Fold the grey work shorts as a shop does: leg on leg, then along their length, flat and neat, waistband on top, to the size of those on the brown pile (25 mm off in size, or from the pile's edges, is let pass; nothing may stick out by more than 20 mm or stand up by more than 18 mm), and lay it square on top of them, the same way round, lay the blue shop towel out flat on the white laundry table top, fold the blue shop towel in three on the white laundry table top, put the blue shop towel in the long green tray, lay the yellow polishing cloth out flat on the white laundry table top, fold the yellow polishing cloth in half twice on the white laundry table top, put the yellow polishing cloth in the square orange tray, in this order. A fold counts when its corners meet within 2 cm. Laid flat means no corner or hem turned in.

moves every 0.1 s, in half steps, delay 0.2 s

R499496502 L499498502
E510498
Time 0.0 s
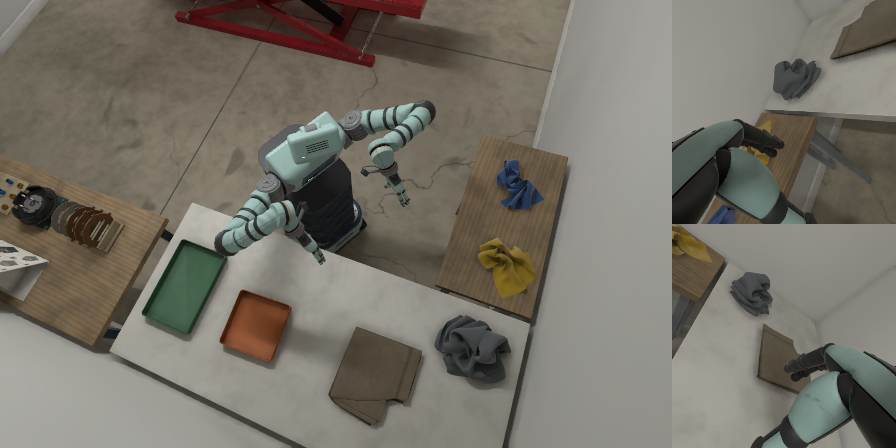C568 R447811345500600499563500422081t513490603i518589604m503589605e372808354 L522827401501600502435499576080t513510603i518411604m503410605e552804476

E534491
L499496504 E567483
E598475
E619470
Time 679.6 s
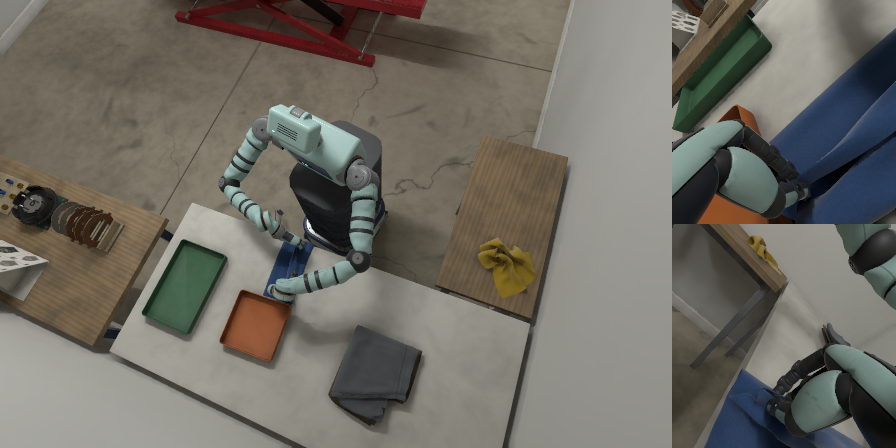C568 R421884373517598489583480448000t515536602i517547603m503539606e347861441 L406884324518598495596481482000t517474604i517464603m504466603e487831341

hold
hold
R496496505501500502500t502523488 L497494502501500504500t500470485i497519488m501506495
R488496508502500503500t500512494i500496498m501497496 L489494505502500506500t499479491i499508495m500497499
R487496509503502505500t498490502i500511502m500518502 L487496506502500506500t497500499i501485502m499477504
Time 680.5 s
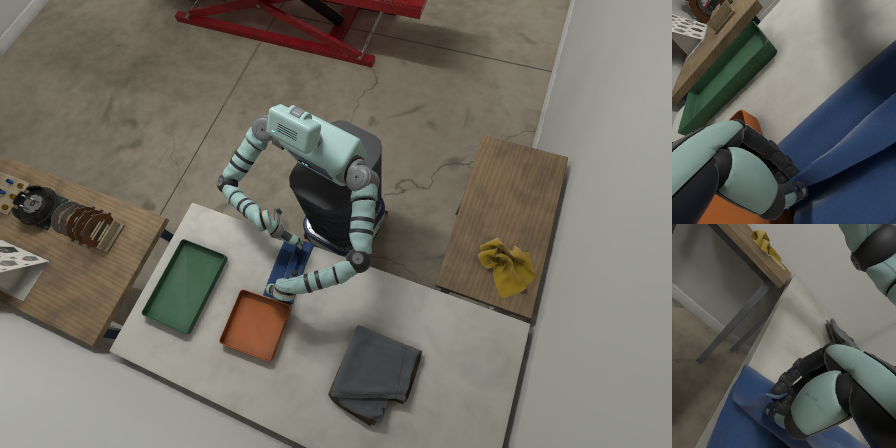C568 R418883374513599492583485447016t513528604i517558605m503555608e345859440 L403884325514599496597486481014t514475604i518449606m503447606e487832342

Lm500498500
hold
L501496502
Li500501500
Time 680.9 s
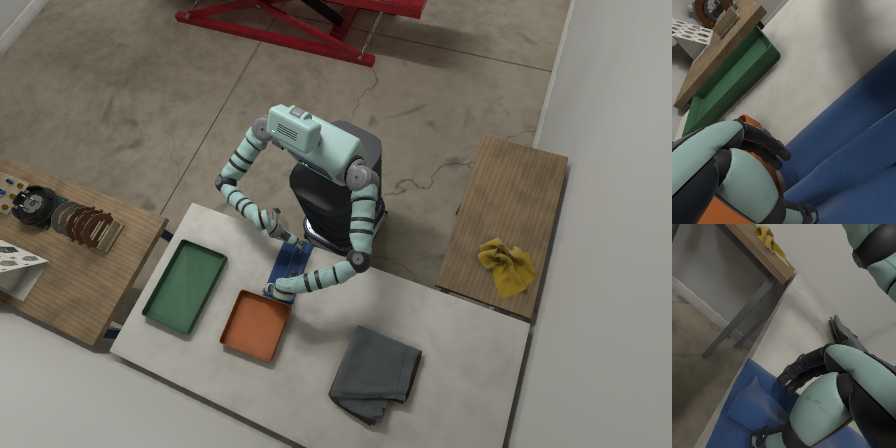C568 R416883375510599493584488447049t513508605i518570606m503569605e344857440 L401884325511599496598489481049t513492605i518430605m503430605e487833342

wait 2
Lt500499500
R503498501502500503500 L502496503501500502500
R508498497505500508500 L503496505501500509500
R512498492508500516500 L504498507502500518500
R513498491513500523500 L505498508505500523500
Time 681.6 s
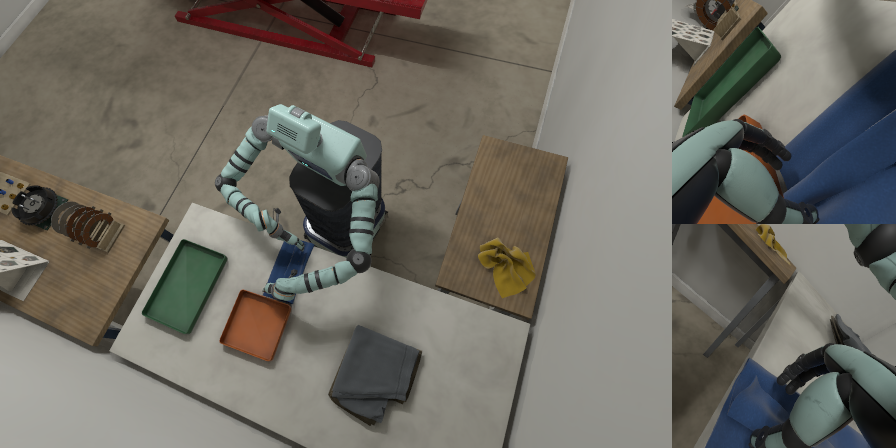C568 R417883375508599494584490447049t513508605i518570606m503569605e344857440 L402884326509600497598490481048t513491605i518431605m503430605e488833342

R512498492513500523500 L504498507506500524500
R507500496513500520500 L503500505504500524500
R498506501510500515500 L499506506501500516500
R493512507 L491514508502500506500
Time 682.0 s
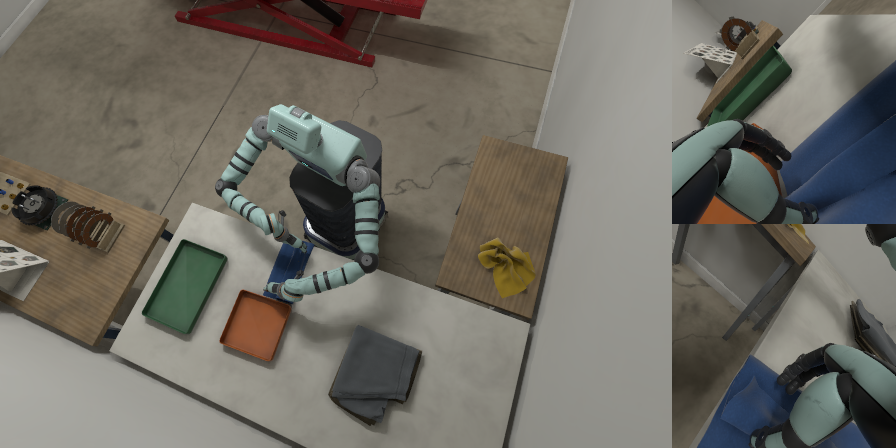C568 R419884372493600504584508447049t513508605i518570606m503569605e348849431 L402884327492600501598508481048t513491605i518431605m503430605e494838342

R488512510 L487514509
R482506509 L487510509
R482502509 L484504508
R481500510 L484498508
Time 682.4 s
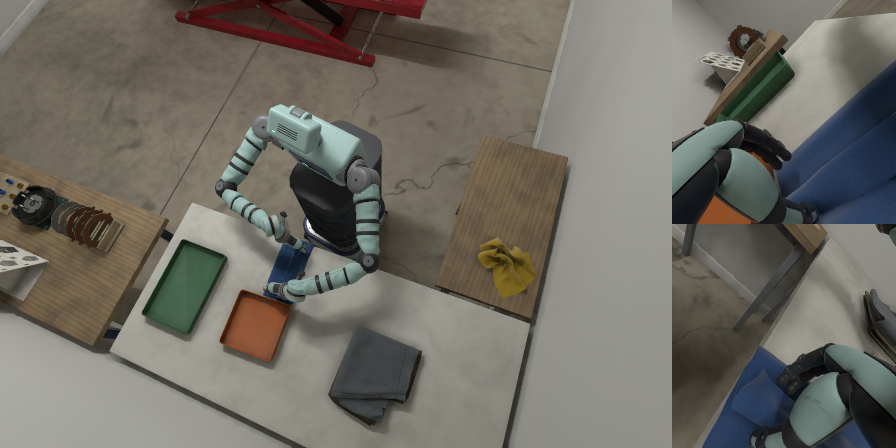C568 R417887373488599507584514447049t513508605i518570606m503569605e349848429 L400888328487599502597513481048t513491605i518431605m503430605e495842343

R476498511 L482496509
R475498509 L478496510
R475498509 L476496511
R476498511 L477496513
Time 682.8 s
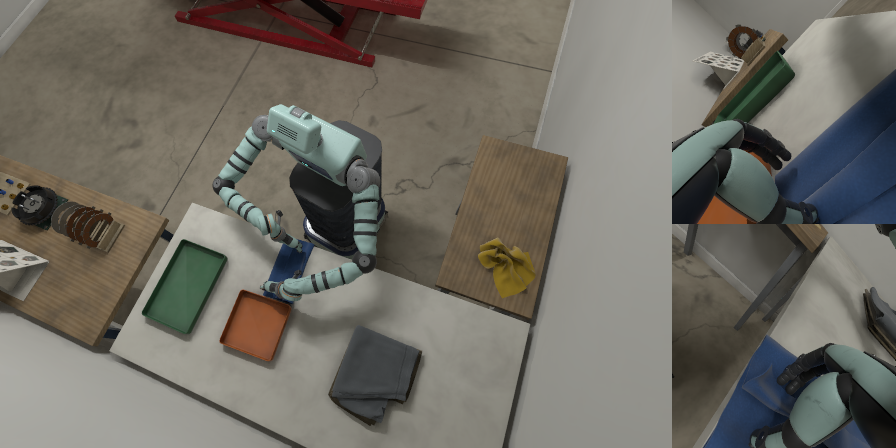C568 R412887375488599507584514447049t513508605i518570606m503569605e346848432 L396888329487599502597513481048t513491605i518431605m503430605e492843343

R474498512 L479496511
R474496515 L479496511
R471496514 L478494514
R470498513 L475494514
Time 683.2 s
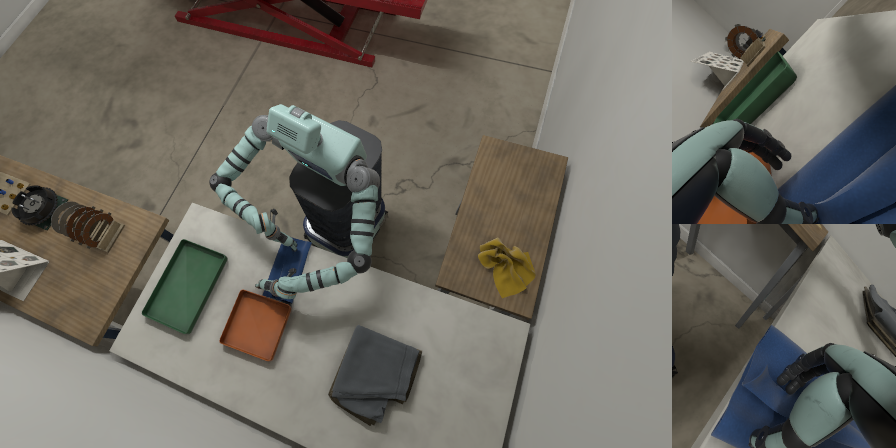C568 R406887377488599506584513447049t513508605i518570606m503570605e342848436 L391888331488599502597512481048t513491605i518431605m503430605e488843344

R470498513 L474496512
R470496513 L474496512
R473496513 L475494514
R474496515e483490518 L477494513
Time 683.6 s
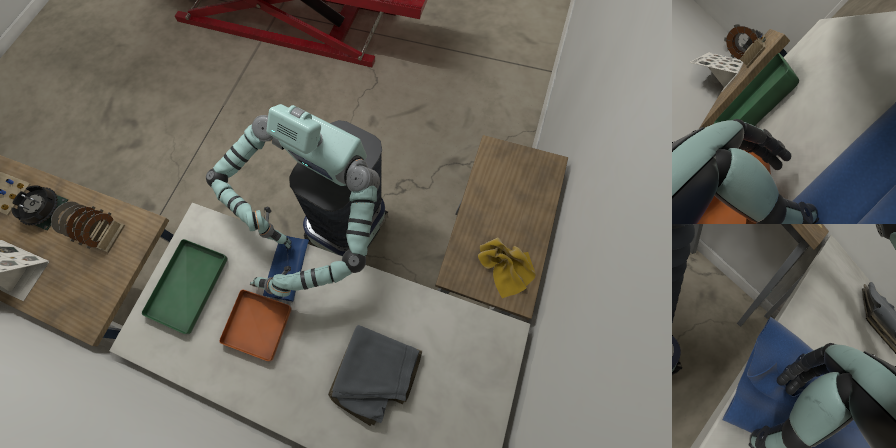C568 R400887380488599506584513447049t513508605i518570606m503569605e338847441 L385888334488599502597512481048t513491605i518431605m503430605e483843344

R474486512 L477484513
R478468510 L477466513
R483460507 L481458510
R487466506 L486462507
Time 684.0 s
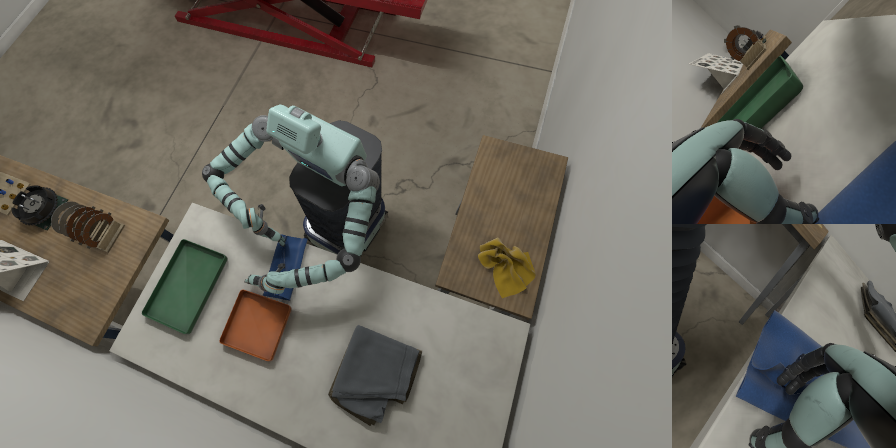C568 R394885382488599506584513447049t513508605i518570606m503569605e334845446 L380886336488599502597512481048t513491605i518431605m503430605e478842345

R493476504 L492472505
L498484504
hold
R501496502
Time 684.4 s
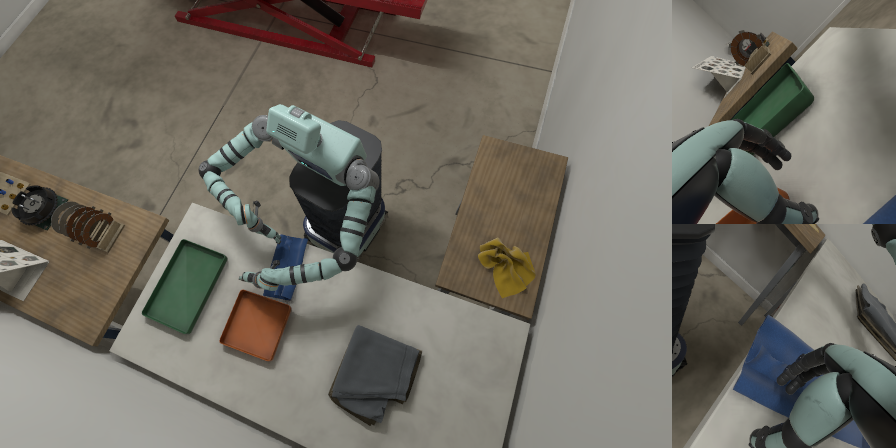C568 R391879383488599506584513447049t513508605i518570606m503569605e332841447 L377879337488599501597512481048t513491605i518431605m503430605e474839345

R501496502
hold
hold
L503498501
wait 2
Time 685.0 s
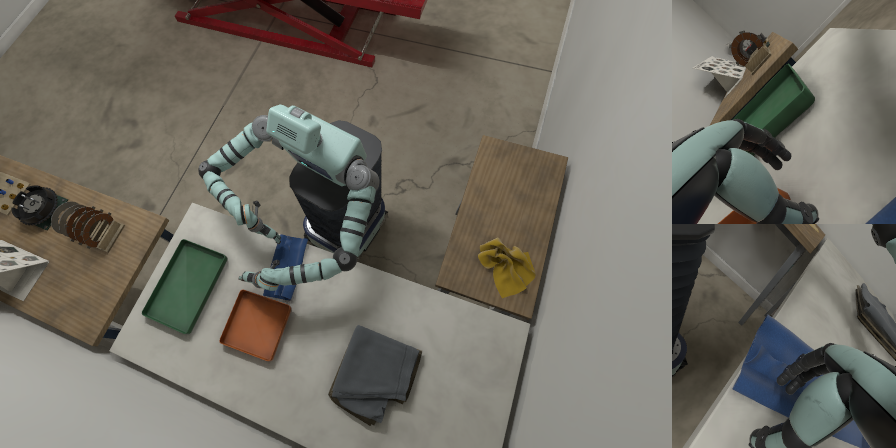C568 R391879383488599507584514447049t513508605i518570606m503569605e332841447 L377879337487599501597513481048t513491605i518431605m503430605e474838345

L502496503
hold
R506496501t500504500i500498500m500497500 L506498501t500497500i500503500m500503500e500496500
R520496494499498498500t500510500i500492500m500491500 L528498496t500492500i500508500m500508500
R536494486499496498500t500513500i500489500m500488500 L554498488499502498500t500488500i500512500m500512500
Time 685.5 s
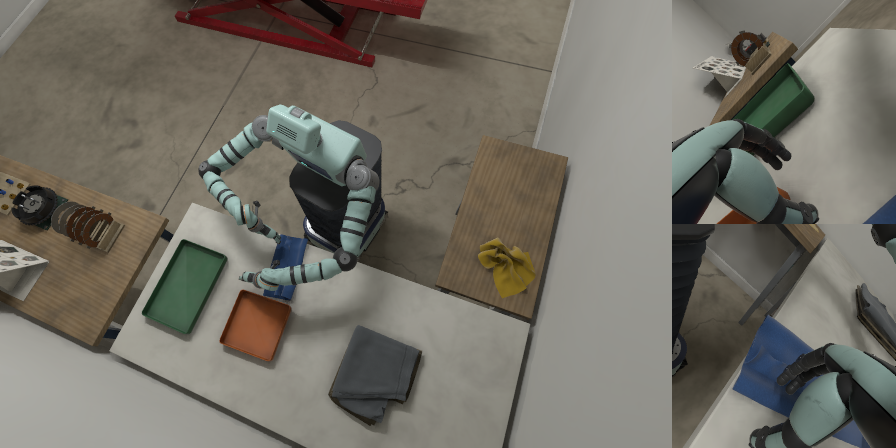C568 R391879383488599507584514447048t513509605i518569606m503569605e332841447 L377879337488599501597513481048t513491605i518431605m503430605e475838345

R553496479498494497500t500512500i500488500m500488500 L574502482499502496500t500489500i500512500m500512500
R563500476497492495500t500504499i500496499m500498499 L583504481499502496500t500490500i500506500m500505500
R558502479497490495500t501515496i500489497m500494498 L578504485498504494500t500496500i500505500m500505500
R547502484497490495500t500501500i500498500m500499500 L566504488500504493500i500501500m500501500
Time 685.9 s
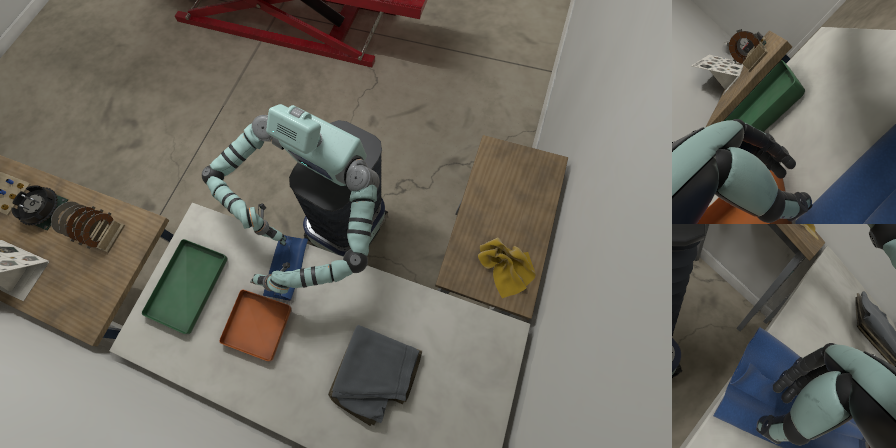C568 R400879379490599505586511450023t513522605i517557606m503557606e336842442 L389880334489599501598511481023t513479605i518443606m503443605e484838343

R534504490497492495500t501510497i500492498m500495499 L550504489500502493500t500493498i500506498m500504499
R524506494497492495500t500496501i500502501m500500501 L535506491498502494500t500498500i500501500m500502500
R512512497497494495500t500505499i500497500m500498500 L519510497499502496500t500494498i500504499m500502499
R504516499498496497500t501512496i500492498m500496499 L509514499499502496500t501490497i499507498m500504499
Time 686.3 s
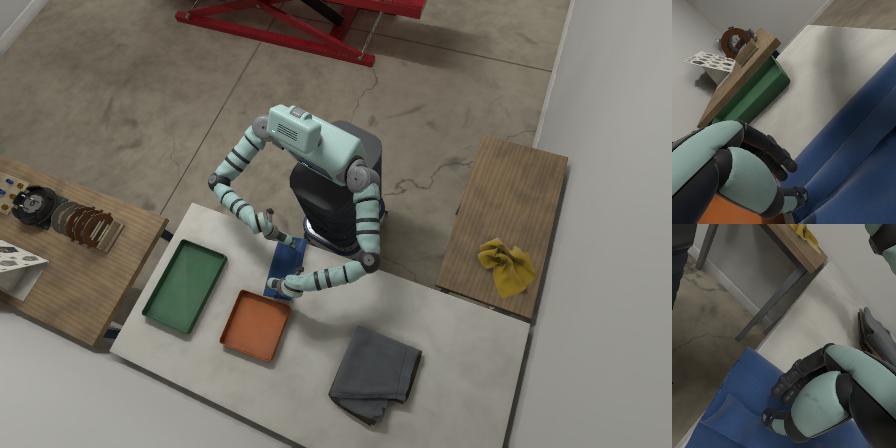C568 R410880375493600503590507456010t513529603i518551604m503553604e342845435 L403881330493600500597506478013t513473604i518448605m503446605e496837342

R501516502t499496501i500502500m500501500 L500514500t500502500i500499500m500500501
R501514504t499492502i500505501m500502501 L498512501t499505502m500499501
Ri500507502 L501506502t499507502
R501500502 L501500502i500498501
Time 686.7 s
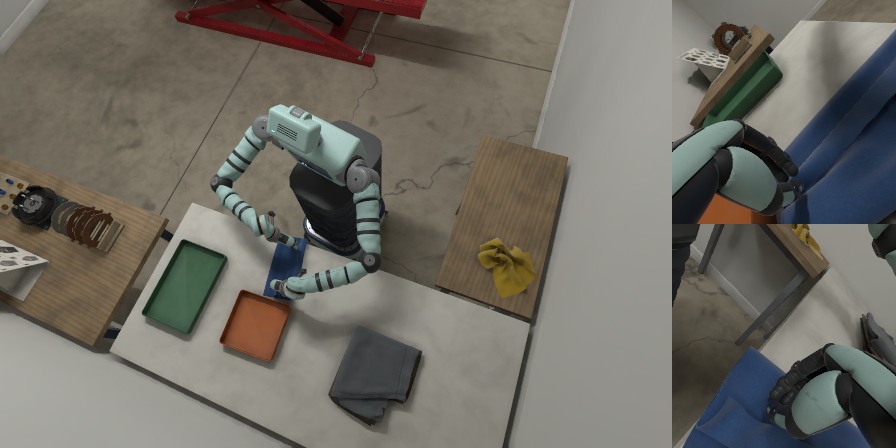C568 R411884374495600502591505459007t513532602i518549604m503552604e344848434 L405885329496600500597504477008t513470603i518450604m503448605e497838342

hold
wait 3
L499496503
L498496504
hold
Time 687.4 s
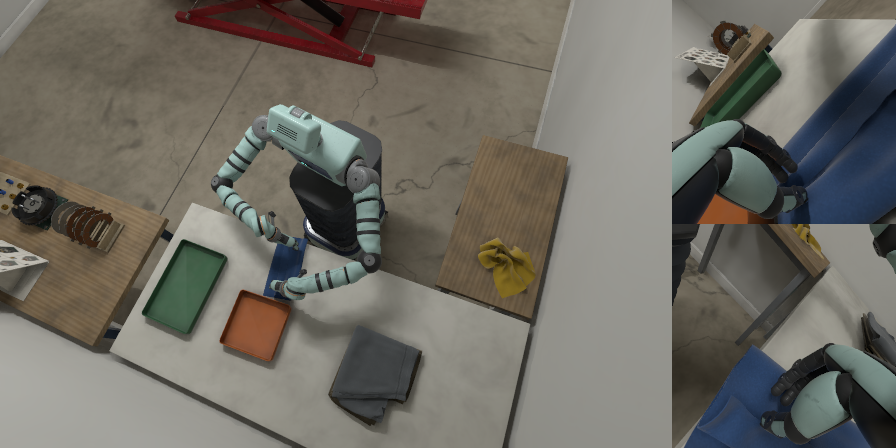C568 R411885374495600502591505459017t512525604i518554605m503554605e344848435 L405886329496600500597504477015t513474604i518447605m503447606e497839342

hold
hold
R501502504 L501500502501500502500
R501506504 L503504501
R498508504499500498500 L504508502499500503500
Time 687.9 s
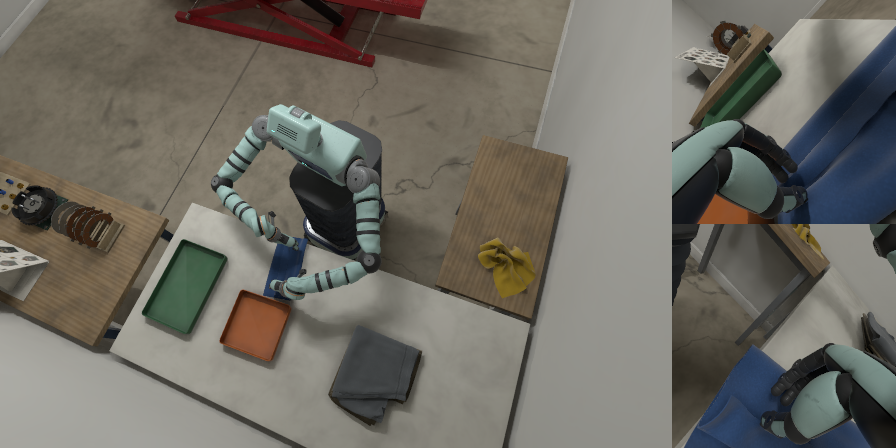C568 R411885374495600502591505459017t512525604i518554605m503554605e344848435 L404886329496600500597504477015t513474604i518447605m503447606e497839342

R498510504 L506510501501500504500
R499510503499500498500 L506510501501500504500
R501512504 L506510501501500504500
R498510504 L506506501501500504500
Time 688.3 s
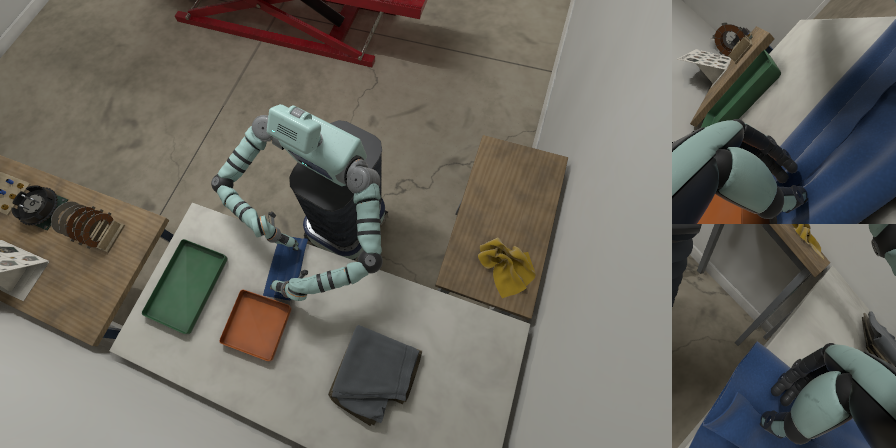C568 R411887375496600501591504459017t512525604i518554605m503554605e344850436 L405888329493600500597507477015t513474604i518447605m503447606e498841343

R497506502 L504504502
hold
hold
hold
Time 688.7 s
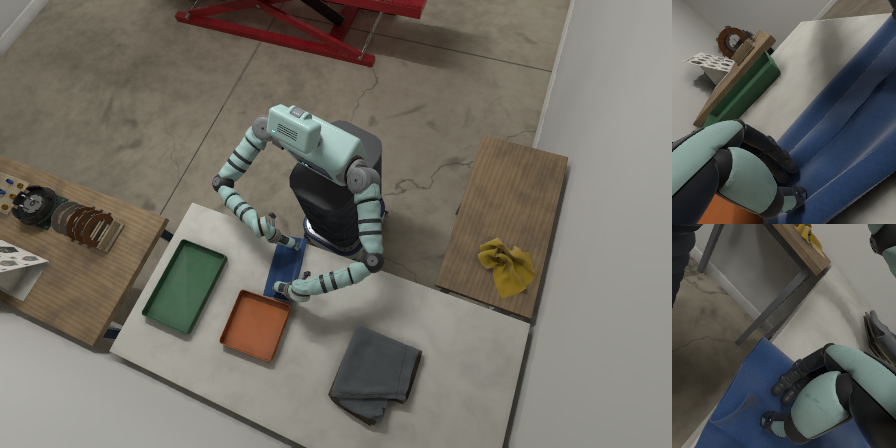C568 R410890375496600501591504459017t512525604i518554605m503554605e344852437 L406890329491600501597509478015t513474604i518447605m503447606e499843344

Rt500498500i500502500m500502500 L496498505t500501500i500499500m500499500
Rt500492500i500507500m500507500 L492498505499500498500t500507500i500493500m500493500
Rt500487500i500512500m500513500 L492496505499500496500t500512500i500488500m500488500
Rt500488500i500512500m500512500 L493496507t500513500i500487500m500487500
L493496507499500498500
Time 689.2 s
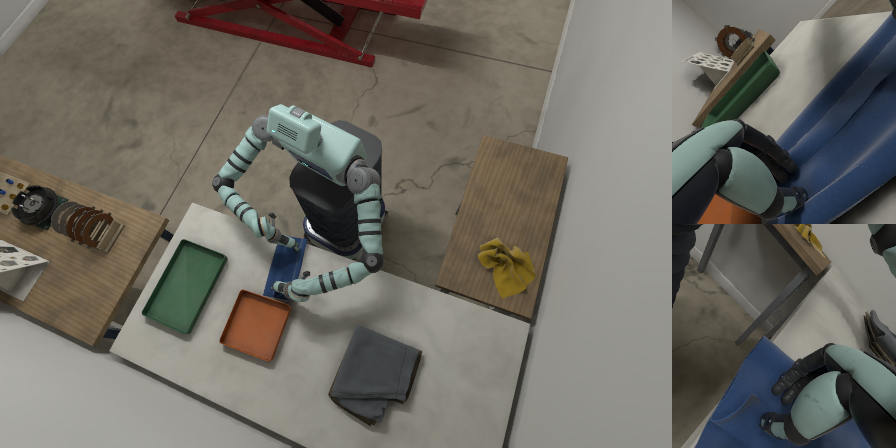C568 R410890375496600501591504459022t512522604i518556605m503556605e344852437 L405891329491600501597509477018t513476604i518445606m503445606e498843344

Rm500504500 L492496505499500498500t500506500
L495496503499500498500
Rm501502500
hold
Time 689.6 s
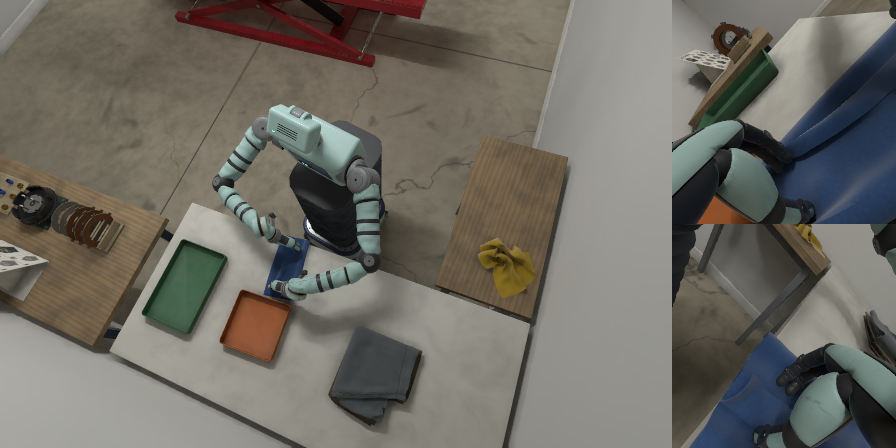C568 R410890375496600501591504459044t512511604i518568605m503568605e344852437 L403891330493600501597507477043t512488604i518433606m503433606e496843343

hold
Lt501500500
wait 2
Rm499500500 L496498505t500502500i500497500m500497500
L493498507t500508500i500492500m500492500
L490496507499500498500t500514500i500487500m500487500e484494498
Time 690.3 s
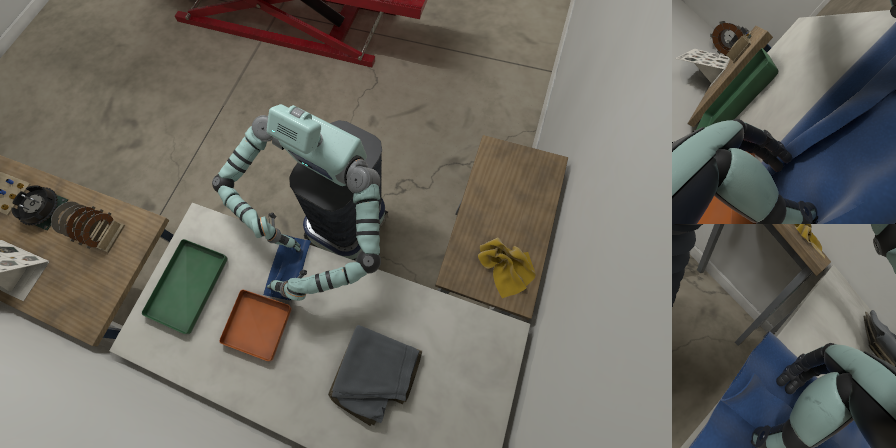C568 R410890375496600501591504459046t512510604i518568605m504569605e344852437 L403891330494600500597506477045t513490604i518432606m503432606e496842343

L490496507t500516500i500487500m500487500
Rm500499500 L488496508t500514499
L490496507t500506499
L495496503t500501500
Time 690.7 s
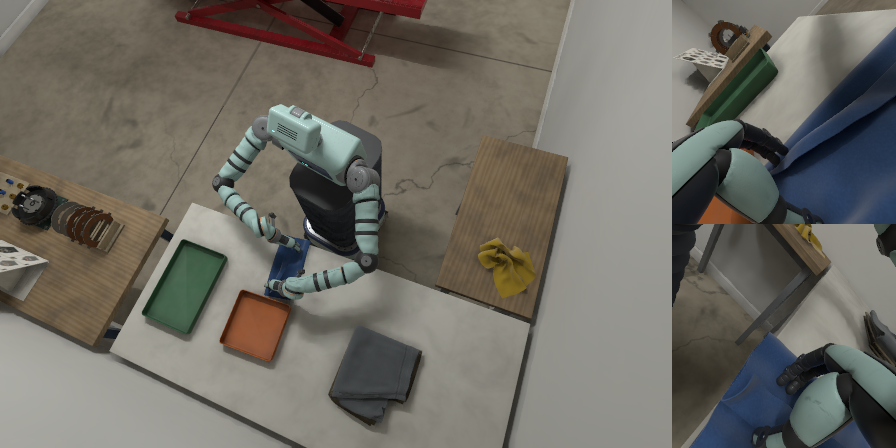C568 R410890375496600501591504459046t512510604i518568605m503569605e344852437 L401891331495600500597505477070t513503605i518419606m503420606e494841343

Lt500497501
hold
hold
R501490502t500502500i500499500m500499500 Lt500498500
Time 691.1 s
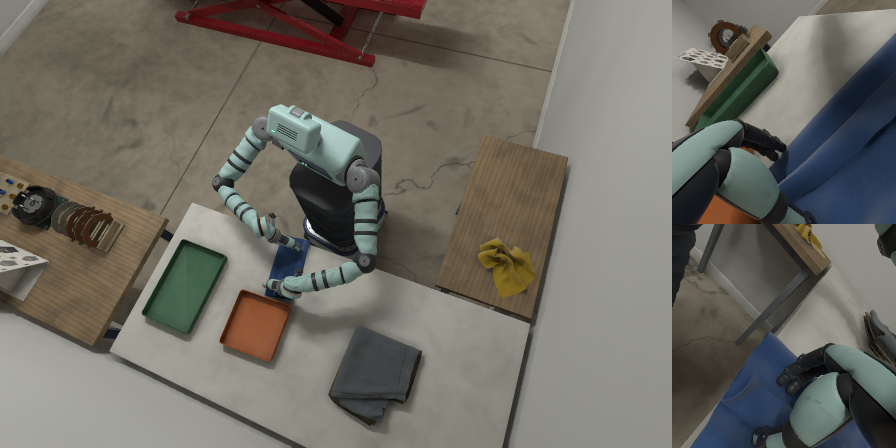C568 R410890375496600501591504459045t512510604i518568605m503568605e344852437 L400891331495600500597505477079t513508604i518416606m503416606e493841343

R501482502t501504500i500498500
R499478503499500498500t501511499i500493499m500497499
R501478504t500503500i500498500m500499500
R504480514498500497500t500498500m500499500
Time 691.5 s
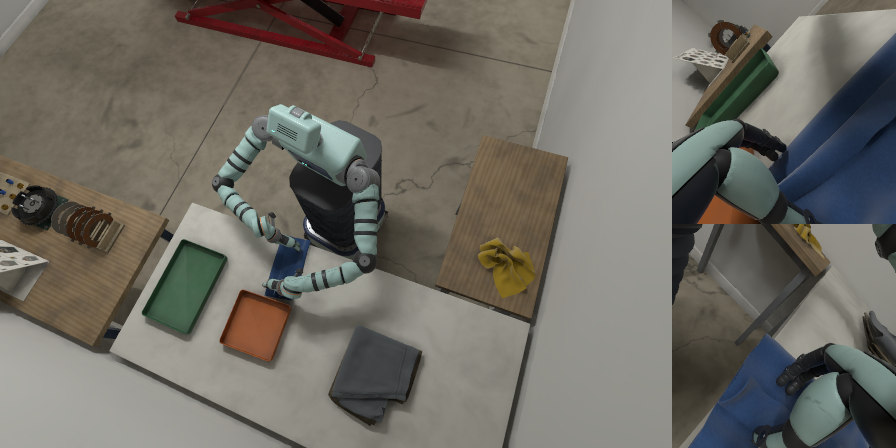C568 R410888375496600501591504459043t512512604i518567605m503568605e344851436 L400891331495600500597505477076t513505605i518416606m503416606e493841343

R505482523
R504486524499500496500
R500492519
R500496512
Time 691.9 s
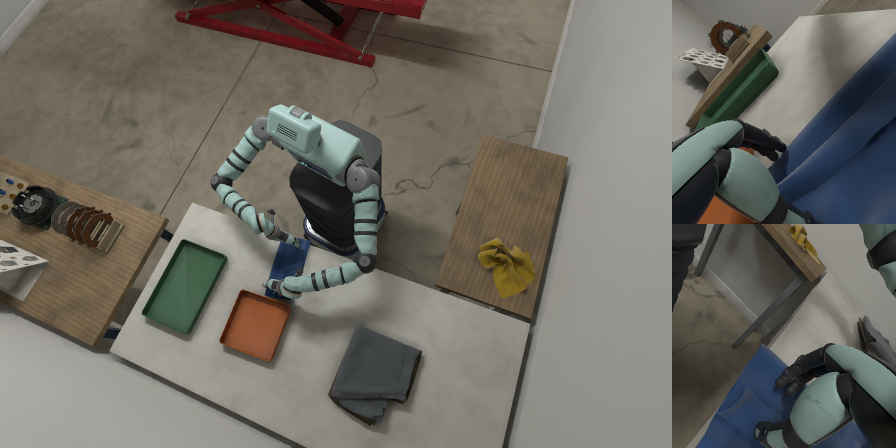C568 R411885377498600500591501458039t513514604i518565605m503566605e342850438 L400891331494600500597505477076t513505604i518416606m503416606e493841343

hold
hold
R502502503t500503500i500497500m500498500
R505508504t500505500i500495500m500495500
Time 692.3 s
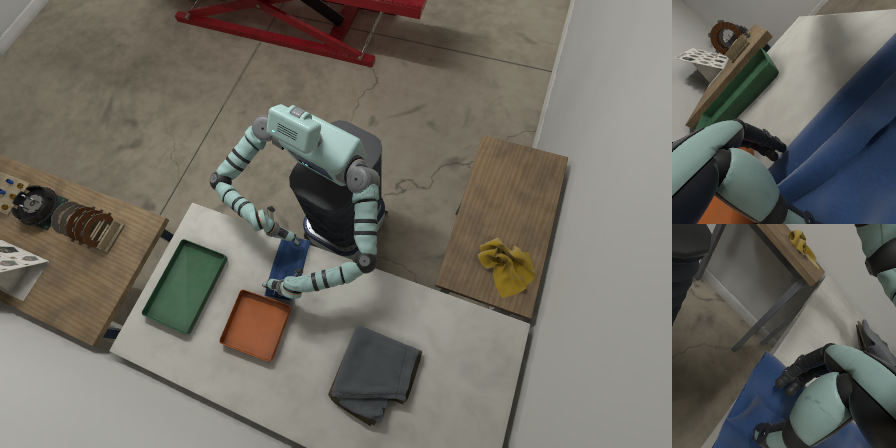C568 R411884380500600500591500459040t513513604i518565605m503566605e341851439 L400891331495600500597505477076t513505604i518416606m503416606e493841343

R506512506i500495500
R507512507t500504500i500496500m500495500
R506512506t500499500i500499500m501500500
R504510502t500508499i500494499m500498500
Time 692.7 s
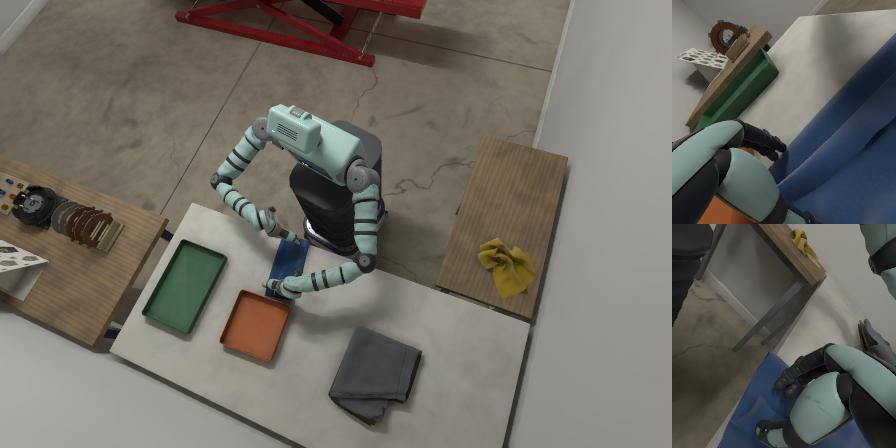C568 R412886380500600500591500459032t513517604i518561605m503562605e342852440 L400891331495600500597505477076t513505604i518416606m503416606e493841343

R501508502t500501500i500499500
R501508502t500504500i500496500
R501506502t501512497i500492498m500495499
R498502501t500499500i500502500m500499500
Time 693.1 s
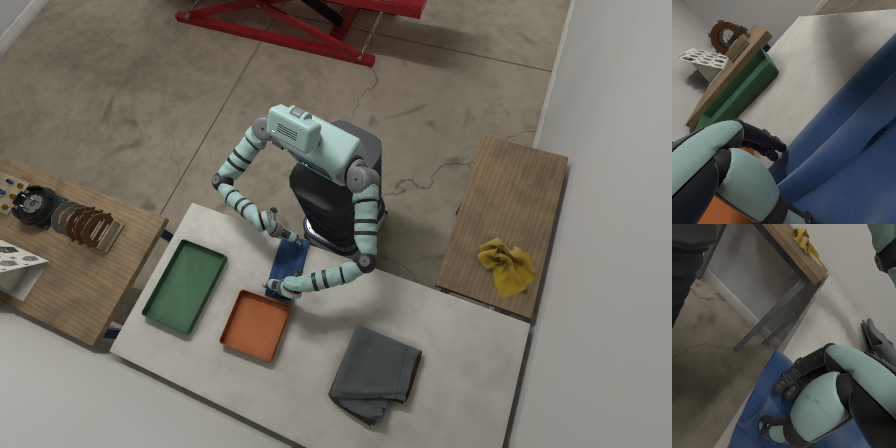C568 R413889380500600500591500459024t513521604i518556605m503560605e342854440 L400891331495600500597505477076t513505604i518416606m503416606e493841343

Rt500496501
Rt499493502
hold
Rt500498500
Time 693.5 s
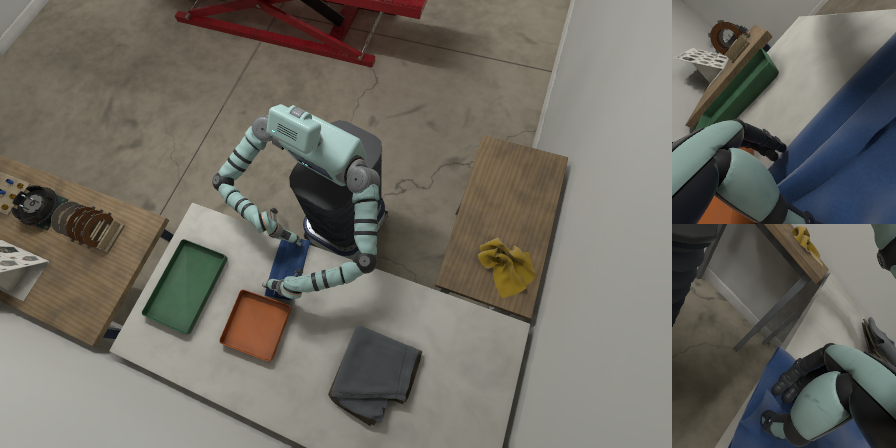C568 R413890380500600500591500459021t513523604i518556605m503558605e342854440 L400891331495600500597505477076t513505604i518416606m503416606e493841343

Rt500498500
hold
Rt500503500i500497500m500497500
R498498504t500505500i500496500m500496500
R494498506i500496500m500496500
R493498504t500504500i500495500m500496500
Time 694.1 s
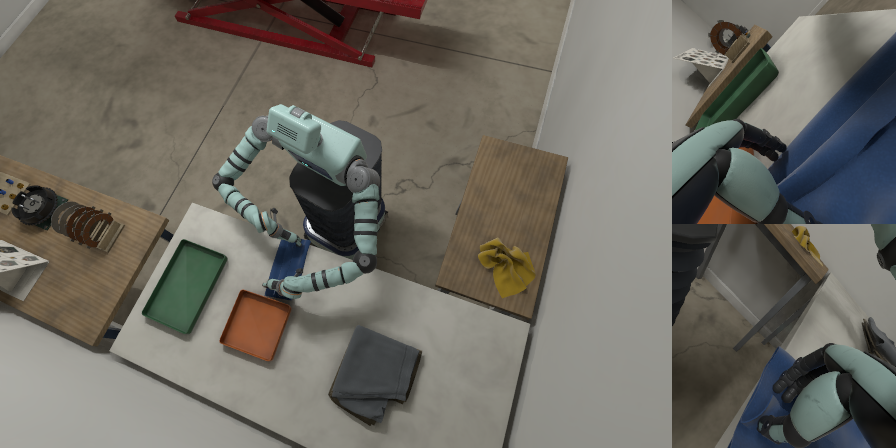C568 R413890380500600500591500459023t513521604i518557605m503557605e342854440 L400891331495600500597505477076t513505604i518416606m503416606e493841343

R495498503t500504500i500495500m500496500
Rt500504500i500495500m500495500
R499498503t500504500i500495500m500495500
Rt500504500i500494500m500495500
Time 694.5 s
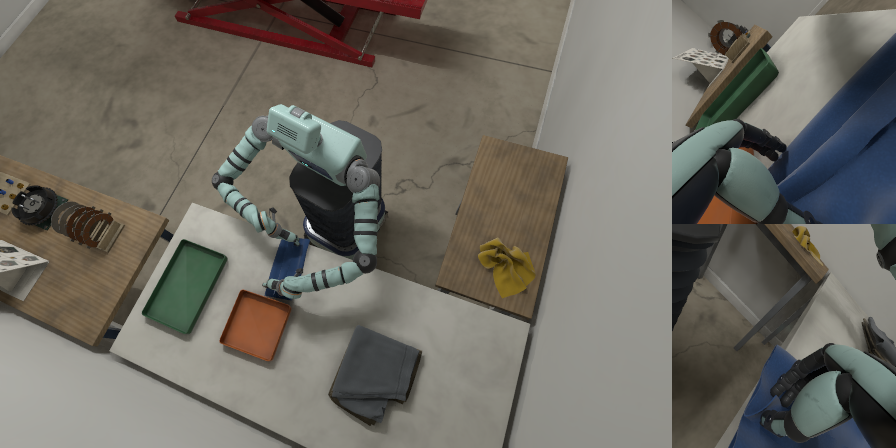C568 R411890381500600500591500459013t513526604i518552605m503552605e342854441 L400891331495600500597505477076t513505604i518416606m503416606e493841343

Rt500505500i500494500m500495500
Rt500505500i500493500m500495500
Rt500506500i500493499m500495500
R499498503t500507499i500493498m500494499
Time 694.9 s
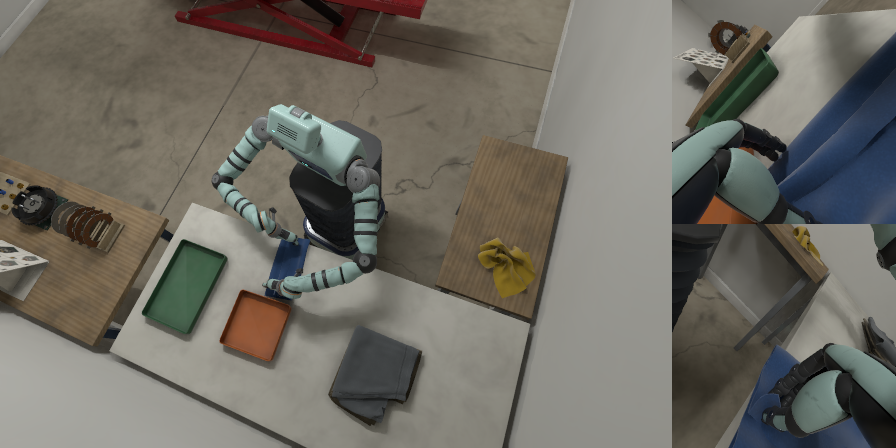C568 R411890381500600500591500459005t513529605i518547606m503546605e342854441 L400891331495600500597505477076t513505604i518416606m503416606e493841343

Rt500508499i500495498m500493499
Rt501511497i499495498m501495498
Rt502524490i498487494m501492495
Rt504535481i497479488m501488492
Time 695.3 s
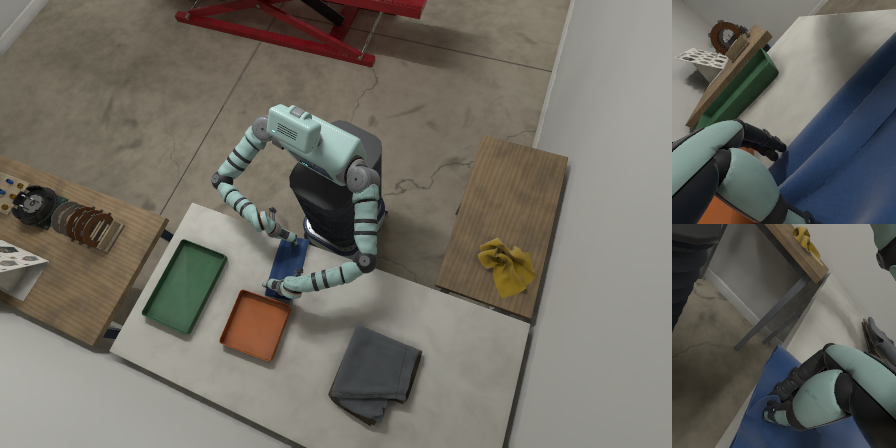C568 R411890381500600500591500459000t513531606i518541605m503543607e341854441 L400891331495600500597505477076t513505604i518416606m503416606e493841343

Rt505536479i497477487m501488493
Rt504534480i497478487
hold
hold
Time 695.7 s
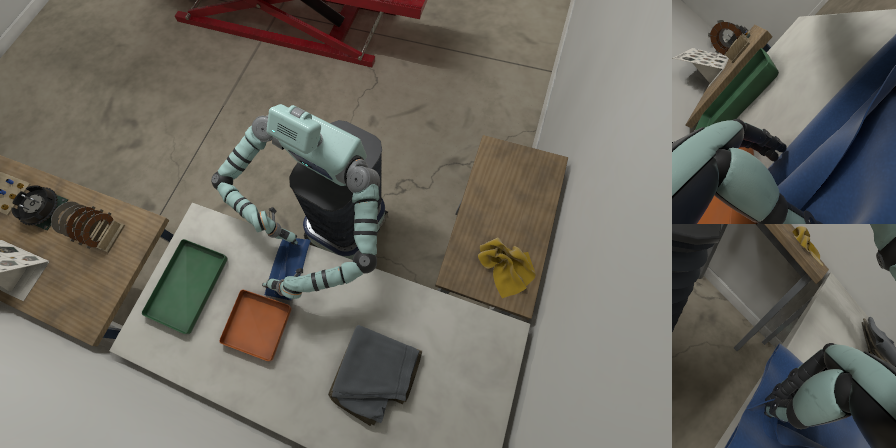C568 R411890381500600500591500459000t513535605i518540605m504539604e341854441 L400891331495600500597505477076t513505604i518416606m503416606e493841343

hold
R501492502499500503500
R499484503501500504500
R496480505503500508500
R493478507504500509500
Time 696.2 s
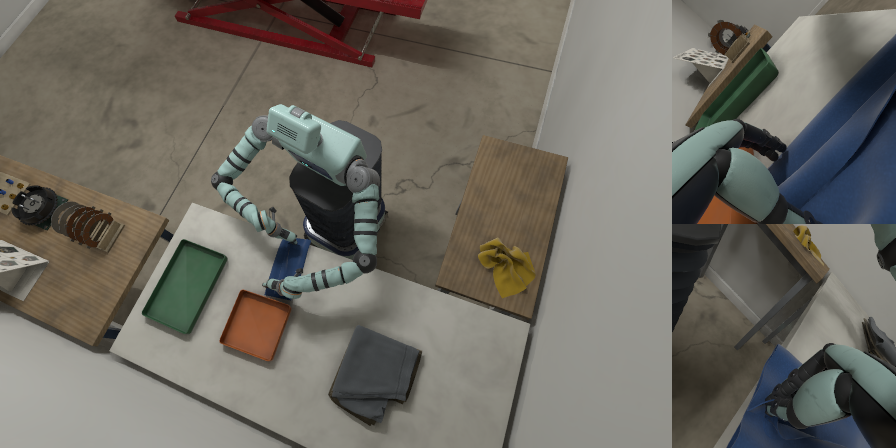C568 R411889381498600500591501459000t513536604i518540605m504538604e341853441 L400891331495600500597505477076t513505604i518416606m503416606e493842343

R488480510505500511500
R480484513506500513500
R479492511506500513500
R479498509506500513500
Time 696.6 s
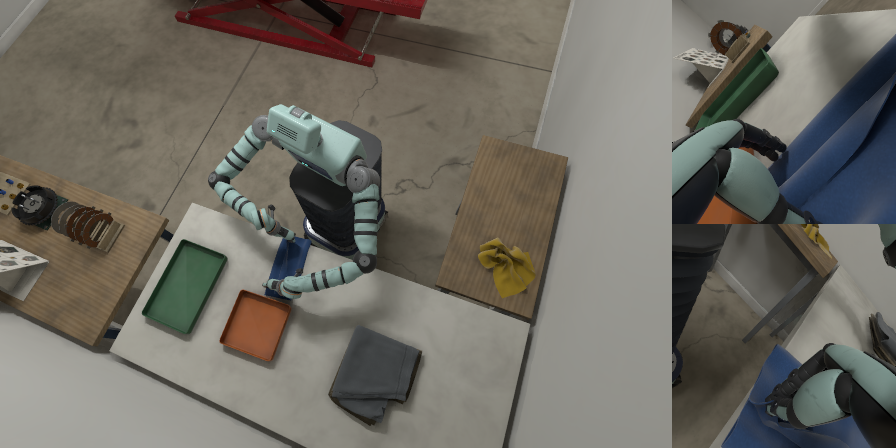C568 R409885382491600503591510459000t513536604i518540605m504538604e340848439 L400891331494600500597505477076t513505604i518416606m503416606e493841343

R483502507505500511500
R489504502503500508500
hold
R499498503501500502500
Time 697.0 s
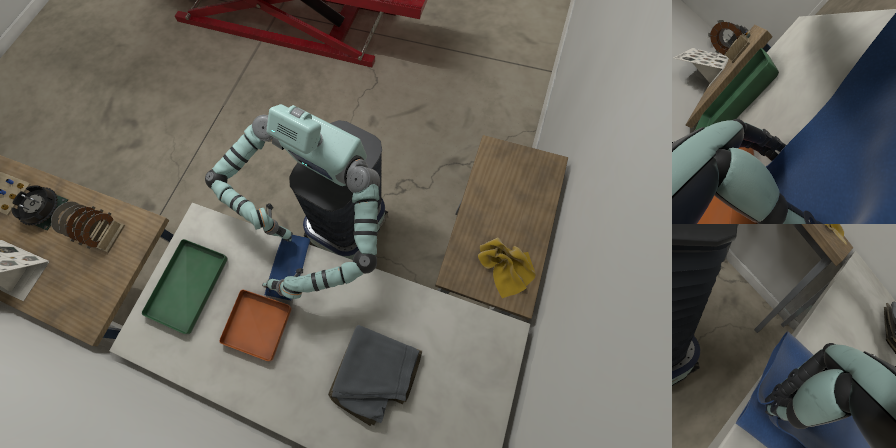C568 R404885384482598507589519460000t513537604i518540605m504538604e339844438 L400891331495600500597505477076t513505604i518416606m503416606e493841343

hold
hold
R498500504 L499494503
R498504504 L498490504
R498506504 L498486504
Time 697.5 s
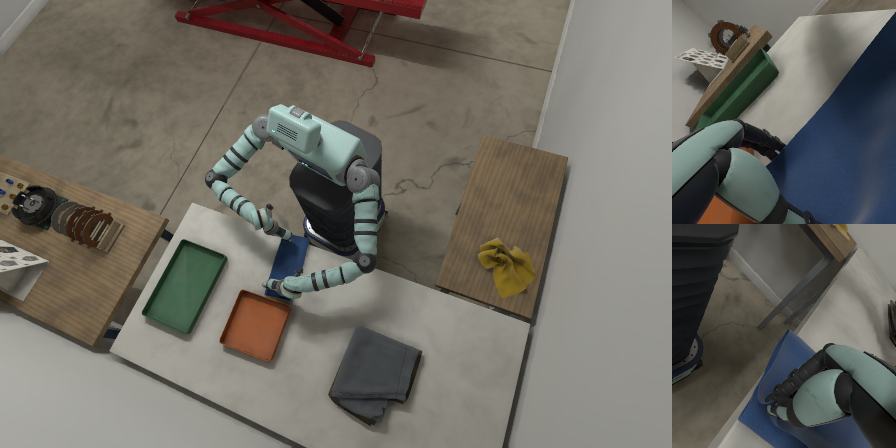C568 R404886384481598508589520460000t513537604i518540605m504538604e339843438 L400891331495600500597505477076t513505604i518416606m503416606e493841343

R496506505 L498486504
R498504504
hold
hold
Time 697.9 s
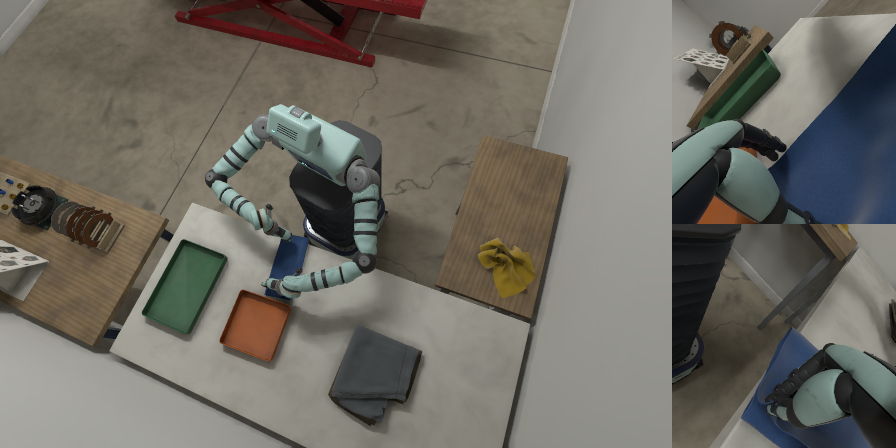C568 R403887384481598508589520460000t513537604i518540605m504538604e339844439 L399889332495600500597505477076t513505604i518416606m503416606e493841343

hold
R495494503499500498500t504528484i497482490m500494496 L493494504
R487494506498500497500t501511494i499496497m500505499 L487492506
R486496507498500497500t500490500i500513501m499517502 L485490510
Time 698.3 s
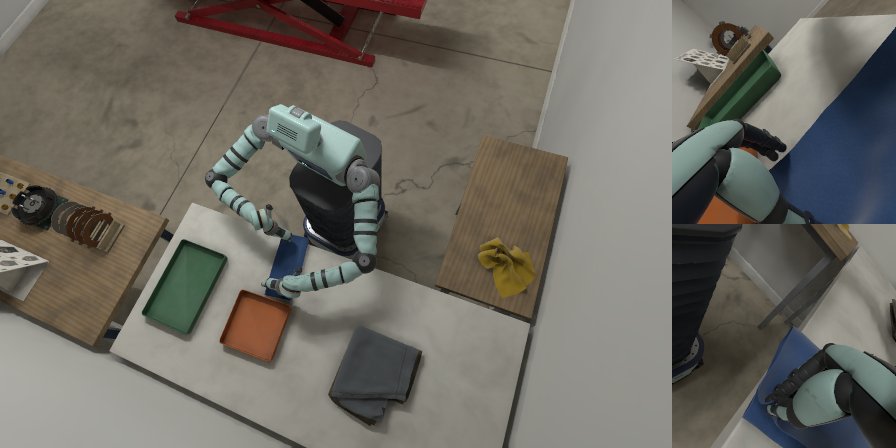C568 R403888384481598508589520460000t513537604i518540605m504538604e339844439 L399889332495600500597505477076t513505604i518416606m503416606e492840343

R487496509498500497500t499481501i501516501m499520502 L487488509
Rt500479501i500519500m499519501 L493492507
Rt500487501m500509500
Rt500496500i499505500m500502500 L501496502
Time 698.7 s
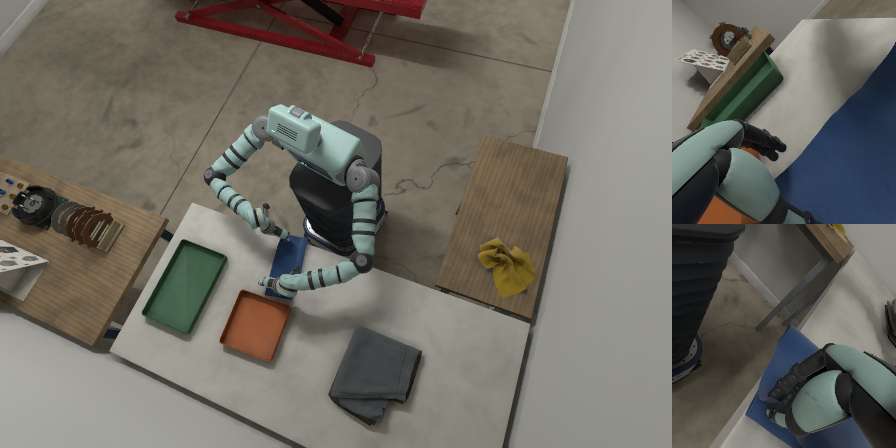C568 R400887385484598506590517460010t513529604i518550605m504553605e337845442 L396887333495600500597505477076t513505604i518416606m503416606e490840343

hold
hold
hold
R495496503499500498500 L498492504
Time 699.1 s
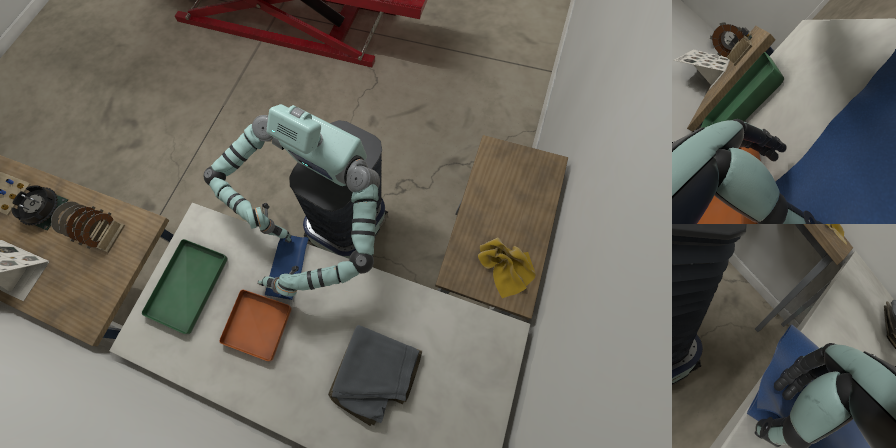C568 R400887386484598506590517460031t513518605i518561606m504561605e337845442 L396887333495600500597505477076t513505604i518416606m503416606e490840343

R490496507 L495488503
R485496510498500497500 L493482504
R482494509498500494500 L494478506
R481488508496502491500 L501474504
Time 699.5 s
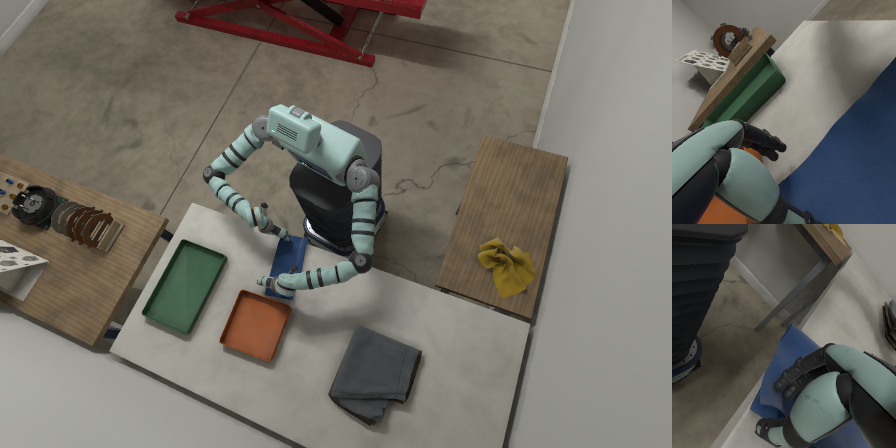C568 R399887386485599506590516460031t513518605i517561606m504561605e336845444 L395886333495600500597505477076t513505604i518416606m503416606e489839343

R483478507495504489500 L506470501
R483460504494504487500 L508466497
R487448502494502487500 L509464496
R488454500495502489500 L511470498
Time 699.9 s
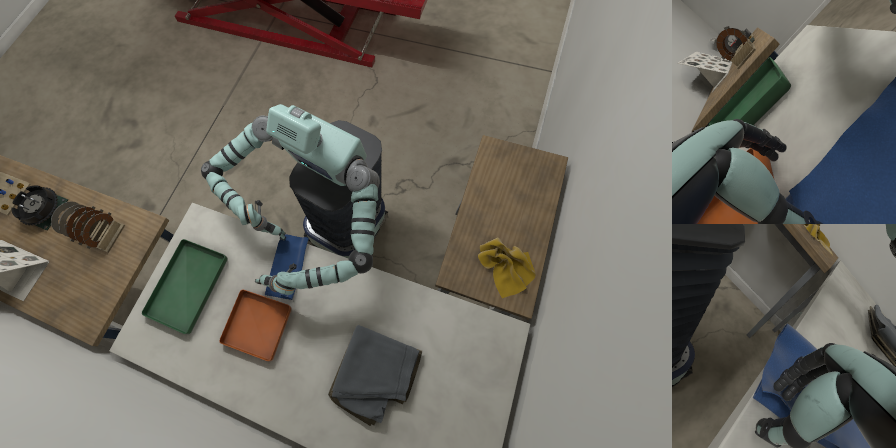C568 R395884388493600503590508457031t513518605i517561606m504561605e333846450 L395880333494600500597505477076t513505604i518416606m503416606e489837342

R492466498497502492500 L511476498
R497480499
L503494501
L501496502
